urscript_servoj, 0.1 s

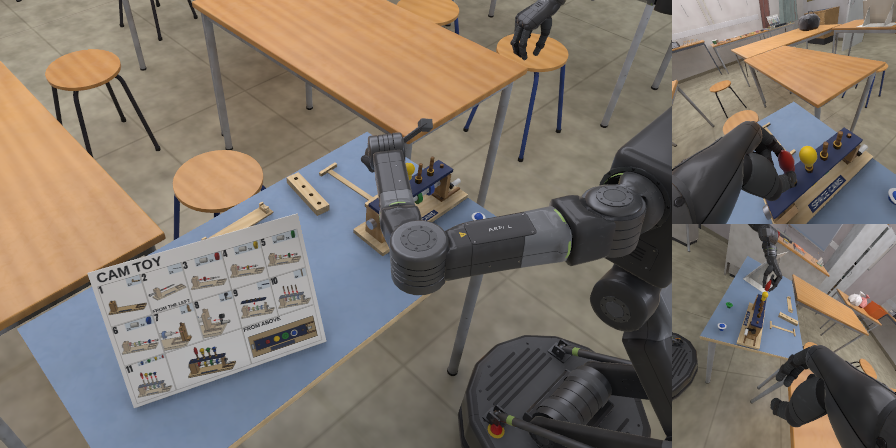R joints 115 53 -110 70 -44 74 125, 530 -307 1054, -8 3 -100, 38 93 0, 24, tips 15 27 124, 24 66 126, 6 66 126, -10 40 66, -22 40 60. L joints 84 61 -86 100 91 -44 29, 520 202 942, -12 -41 -91, -96 28 0, 6, tips 15 -31 124, 15 -62 125, 7 -44 66, -10 -42 59, -22 -41 53. Torso joints 279. Base. Camera -193 1036 1878, 52 -47 -72, -67 -74 0
servoj([2.0087, 0.9316, -1.9235, 1.2285, -0.7703, 1.2935, 2.1781]) # right
rq_move(191) # right
set_thumb([0.015, 0.027, 0.124]) # right
set_index([0.024, 0.066, 0.126]) # right
set_middle([0.006, 0.066, 0.126]) # right
set_ring([-0.010, 0.040, 0.066]) # right
set_little([-0.022, 0.040, 0.060]) # right
servoj([1.4576, 1.0632, -1.4929, 1.7502, 1.5873, -0.7641, 0.5037]) # left
rq_move(238) # left
set_thumb([0.015, -0.031, 0.124]) # left
set_index([0.015, -0.062, 0.125]) # left
set_middle([0.007, -0.044, 0.066]) # left
set_ring([-0.010, -0.042, 0.059]) # left
set_little([-0.022, -0.041, 0.053]) # left
set_torso([0.279])
set_base([0.000, 0.000, 0.0000])

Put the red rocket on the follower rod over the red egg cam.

servoj([2.0080, 0.9309, -1.9234, 1.2273, -0.7700, 1.2938, 2.1777]) # right
rq_move(190) # right
set_index([0.023, 0.066, 0.126]) # right
servoj([1.4469, 1.0589, -1.4963, 1.7378, 1.5855, -0.7617, 0.4926]) # left
rq_move(255) # left
set_thumb([0.016, -0.035, 0.123]) # left
set_index([0.016, -0.057, 0.124]) # left
set_middle([0.007, -0.044, 0.067]) # left
set_little([-0.021, -0.041, 0.054]) # left
set_base([0.000, 0.000, -0.0003])
